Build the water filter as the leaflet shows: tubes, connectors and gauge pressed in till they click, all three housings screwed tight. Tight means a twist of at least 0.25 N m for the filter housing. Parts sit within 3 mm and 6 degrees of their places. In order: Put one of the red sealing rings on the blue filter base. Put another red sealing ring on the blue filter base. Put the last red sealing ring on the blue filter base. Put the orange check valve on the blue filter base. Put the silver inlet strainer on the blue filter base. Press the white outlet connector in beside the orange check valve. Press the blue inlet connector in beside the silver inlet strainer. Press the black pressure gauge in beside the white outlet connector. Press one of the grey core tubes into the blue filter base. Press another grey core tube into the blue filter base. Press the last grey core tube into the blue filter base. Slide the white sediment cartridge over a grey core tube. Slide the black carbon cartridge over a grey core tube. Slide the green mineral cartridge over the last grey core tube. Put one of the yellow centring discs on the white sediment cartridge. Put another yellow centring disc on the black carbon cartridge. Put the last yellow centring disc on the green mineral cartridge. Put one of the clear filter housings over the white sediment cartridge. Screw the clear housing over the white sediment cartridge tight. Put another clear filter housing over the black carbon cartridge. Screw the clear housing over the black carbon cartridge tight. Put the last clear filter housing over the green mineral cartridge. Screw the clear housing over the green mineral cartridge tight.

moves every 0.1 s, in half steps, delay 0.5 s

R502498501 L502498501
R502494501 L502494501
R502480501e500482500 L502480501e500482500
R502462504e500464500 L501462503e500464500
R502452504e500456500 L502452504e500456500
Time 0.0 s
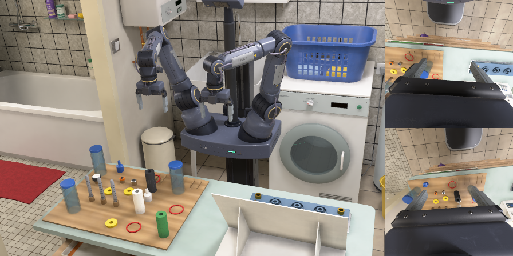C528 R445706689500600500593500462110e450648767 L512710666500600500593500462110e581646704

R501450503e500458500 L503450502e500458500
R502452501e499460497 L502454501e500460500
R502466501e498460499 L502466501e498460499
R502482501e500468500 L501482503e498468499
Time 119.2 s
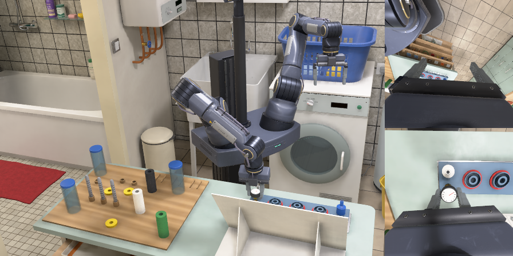C528 R544763603504599515596500473038e486661627 L637697704498598480599500489110e622652791

R497498505
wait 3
R498506503
R499514504
R501518503
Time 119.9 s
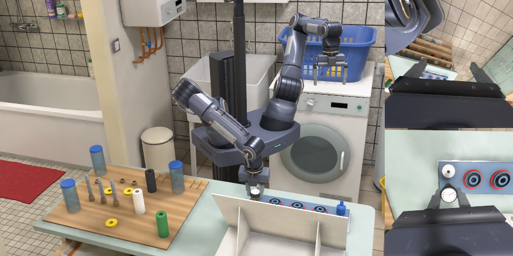C528 R544763603504599515596500473038e485661627 L637697704498598480599500489110e622652791

R501518503
R499516502
R499514502
hold
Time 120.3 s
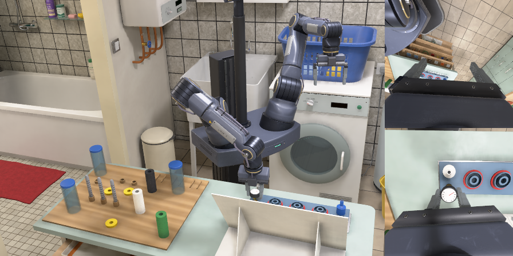C528 R544764603504599515596500473038e486662627 L637697704498598480599500489110e622652791

hold
hold
R499504502
R499510502
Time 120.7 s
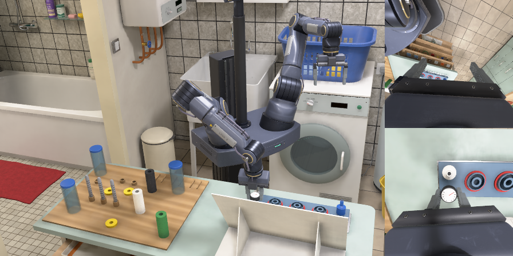C528 R544768603504599515596500473038e486664625 L637697704498598480599500489110e622652791

R499510502
R499508502
hold
hold
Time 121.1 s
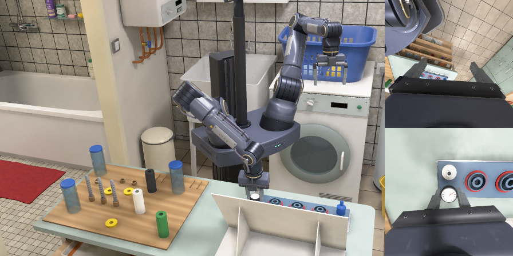C528 R544769603504599514596500473038e486664625 L637697704498598480599500489110e622652791

hold
R499502502500500500509
R498500503
R498498503
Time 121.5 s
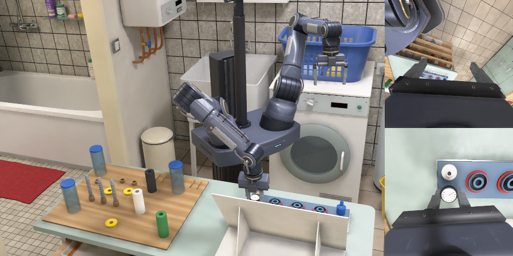C528 R544770603505599514596499473038e486665624 L637697704498598480599500489110e622652791

R498494503
R498494503502500501509
R499494502502500501509
R499496502500500500509
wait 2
